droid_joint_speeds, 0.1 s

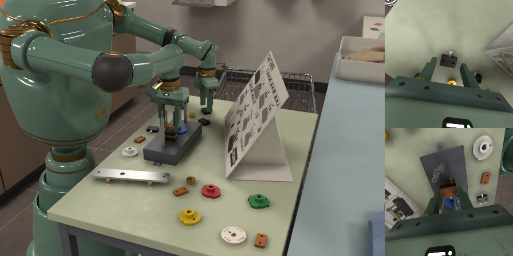R joints 97 20 -100 108 -124 97 -26, 411 -38 97, 0 1 -100, -100 7 0, 39. L joints 52 53 -54 110 103 -116 -58, 443 286 31, 0 0 -100, 60 -80 0, 57. Torso joints 307. Base. Camera 814 -1148 662, -26 86 -44, 96 29 0

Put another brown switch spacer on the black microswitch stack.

[-0.04, -0.01, -0.02, 0.00, -0.03, -0.03, 0.03, 0.74, 0.00, 0.00, 0.00, 0.00, 0.00, 0.00, 0.00, 0.48, 0.000, 0.000, 0.000, 0.00]
